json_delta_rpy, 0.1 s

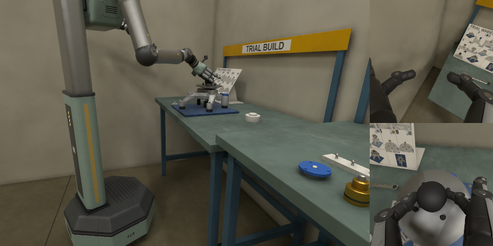R 623 -256 985, 76 -10 -64, -13 -99 0, 47, tips 0 -33 144, 23 84 143, 0 32 146, -23 77 146. L 612 398 1201, 85 4 -53, 5 -100 0, 54, tips 0 37 133, 23 -102 129, 0 -35 135, -23 -101 131. Base. Camera -411 -1226 1088, 63 73 -28, 76 -65 1

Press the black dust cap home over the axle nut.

{"right": {"position": {"x": 0.4, "y": 0.2, "z": 2.3}, "grip": 0.26}}
